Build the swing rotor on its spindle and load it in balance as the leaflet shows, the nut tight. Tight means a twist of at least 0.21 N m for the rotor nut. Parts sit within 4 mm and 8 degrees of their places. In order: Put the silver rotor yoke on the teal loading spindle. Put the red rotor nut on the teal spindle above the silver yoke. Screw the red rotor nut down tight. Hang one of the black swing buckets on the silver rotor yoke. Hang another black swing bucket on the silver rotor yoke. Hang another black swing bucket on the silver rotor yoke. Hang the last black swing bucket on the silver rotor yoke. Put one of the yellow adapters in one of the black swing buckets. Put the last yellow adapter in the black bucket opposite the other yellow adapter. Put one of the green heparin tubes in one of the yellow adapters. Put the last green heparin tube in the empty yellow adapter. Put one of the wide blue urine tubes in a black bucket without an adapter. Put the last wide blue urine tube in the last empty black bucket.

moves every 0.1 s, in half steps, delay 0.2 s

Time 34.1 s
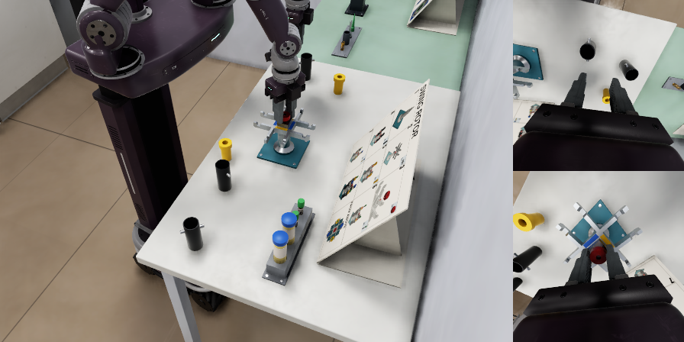C547 R512700488500600500592500540029e473585486 L524687554500600500541501591044e506562556

R499498499500602500500
R499498499500604500500
R499498499499604499500
R499498499499604499500
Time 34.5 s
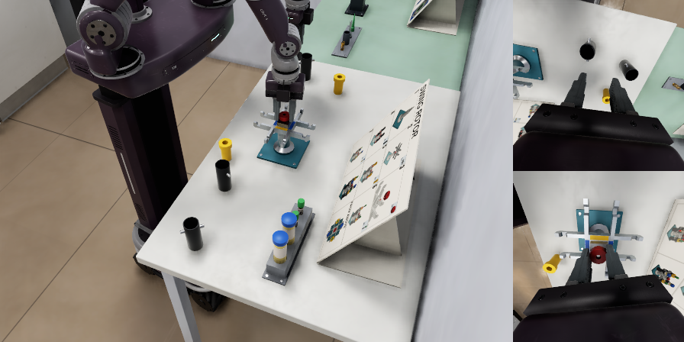C547 R512700488500600500593500463029e474585485 L524687554500600500541501591044e506562556

R499498499500598500500
R499498499500568500500
R499498499499528499515
R499498499500470500511
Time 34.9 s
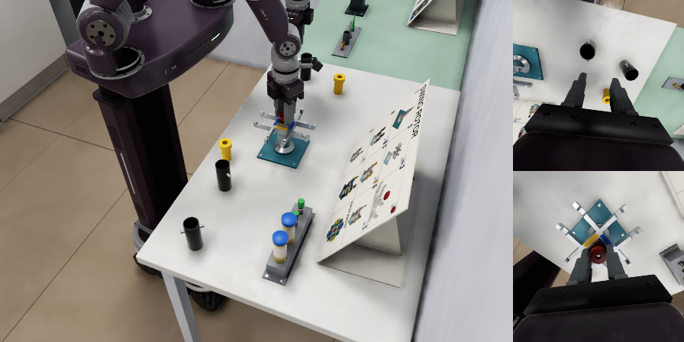C547 R512700488500600500543500410029e474585485 L524687554500600500541501591044e506562556

R496498499500418500500
R496498499500396500500
R497498500500392500500
R497500500500394500500
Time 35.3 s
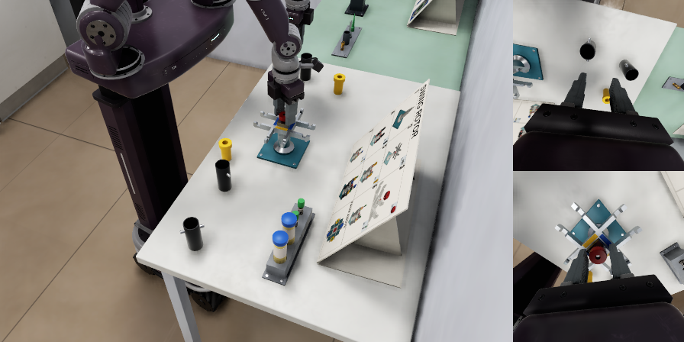C547 R513700488500600500571500429040e474585485 L524687554500600500541501591044e506562556

R497500500500396500500
R496498499500394500500
R496498499500394500500
R497498500500394500500
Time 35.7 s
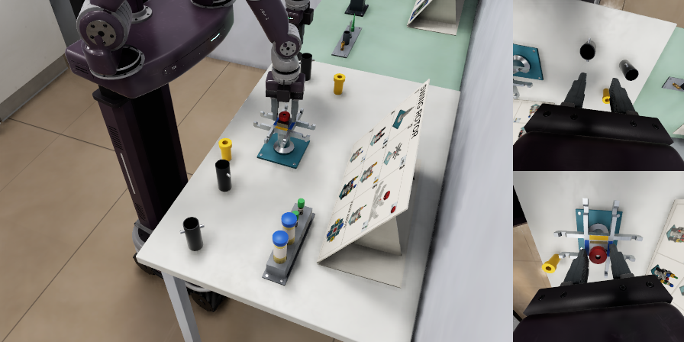C547 R513700488500600500600500503040e474585486 L524687554500600500541501591044e506562556

R497498500500394500500
R496498499500394500500
R496498499500396500500
R499498499500394500500
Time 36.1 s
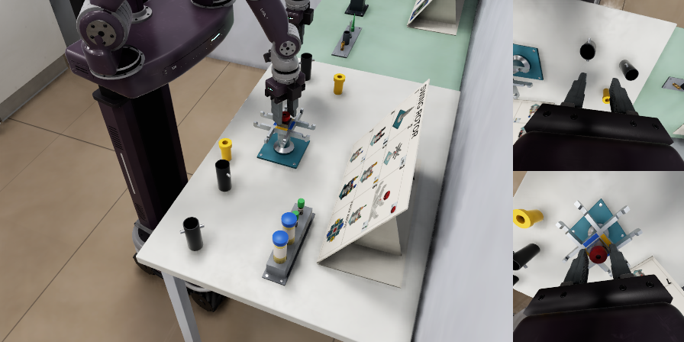C547 R512700488500600500566500575040e474585485 L524687554500600500541501591044e506562556

R499498499500394500500
R497498500500394500500
R496498499500394500500
R496498499500394500500
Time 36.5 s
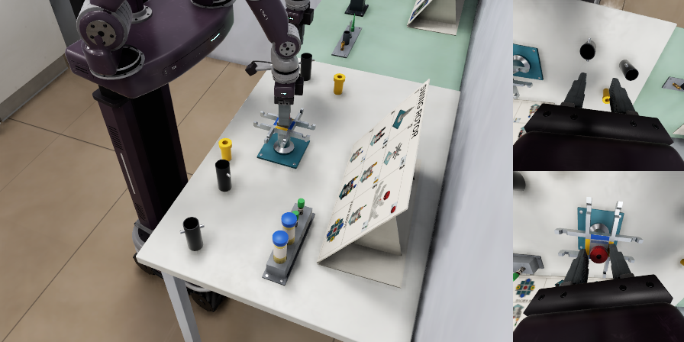C547 R512700488500600500491500600040e474585485 L524687554500600500541501591044e506562556

R497498500500394500500
R497498500499394499500
R499498499499394499500
R499500499500394500500
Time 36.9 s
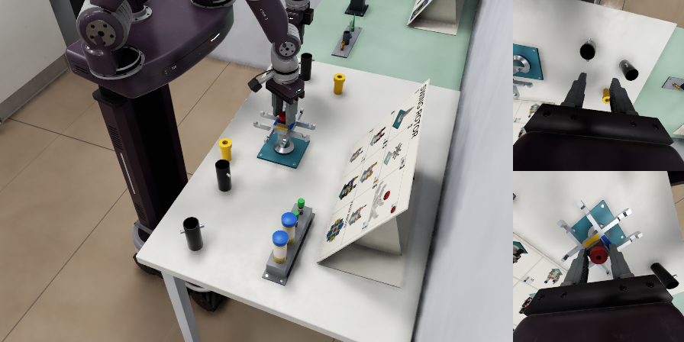C547 R512700488500600500422500562040e474585485 L524687554500600500541501591044e506562556

R497500500500394500500
R497498500500394500500
R497498500500394500500
R497498500500394500500
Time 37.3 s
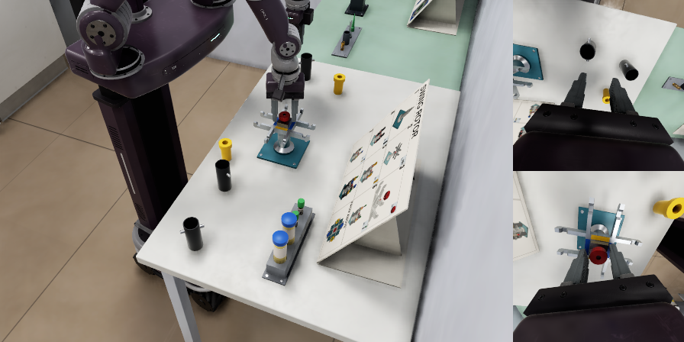C547 R512700488500600500401500485040e474585485 L524687554500600500541501591044e506562556

R497498500501396499500
R499498499501394499500
R499498499499402499500
R499498499499440499500
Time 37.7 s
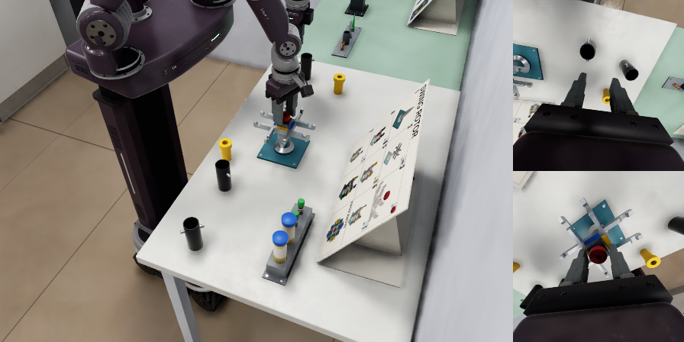C547 R512700488500600500451500413040e474585485 L524687554500600500541501591044e506562556

R497498500500480500500
hold
hold
R497498497501508499460
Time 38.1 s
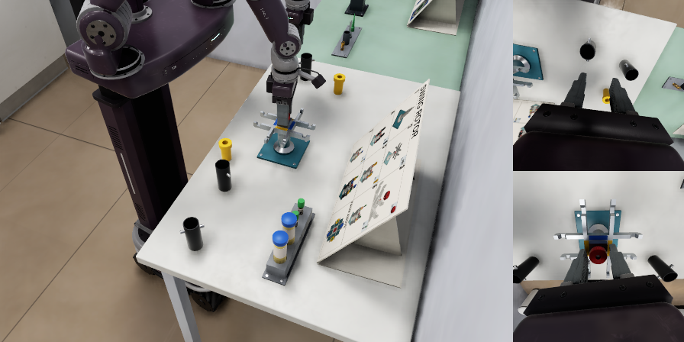C547 R512700488500600500477500403040e474585486 L524687554500600500541501591044e506562556

R497498497501520499500
R497498500500552500500
R497498497500586500500
R497498497500602500500
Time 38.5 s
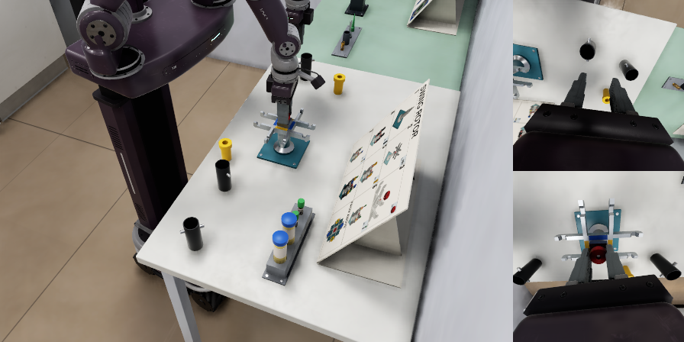C547 R512700488500600500465500406029e474585485 L524687555500600500541501591044e506562556

R497498497500604500500
R497498497500604500500
R499498499500604500500
R499498499500604500500
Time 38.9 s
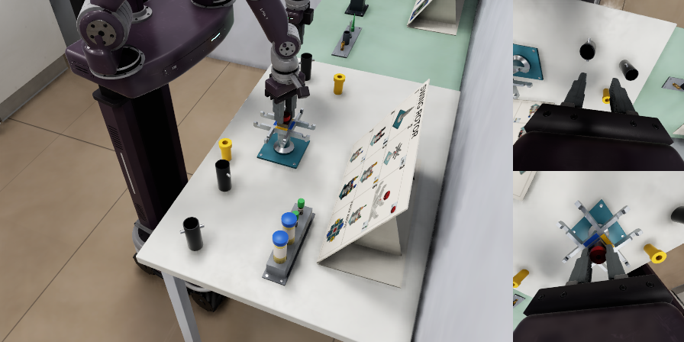C547 R512700488500600500410500456029e474585485 L524687554500600500541501591044e506562556

R499498499500604500500
R497498497500604500500
R497498497500602500500
R499498499500602500500
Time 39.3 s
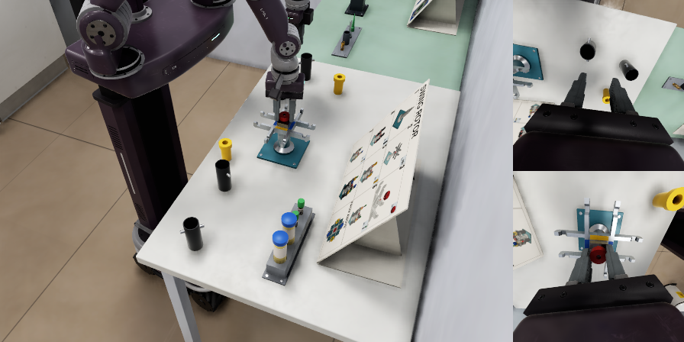C547 R512700488500600500406500535029e474585485 L524687554500600500541501591044e506562556

R499498499501604499500
R499498499501604499500
R499498499500604500500
R497500497500604500500
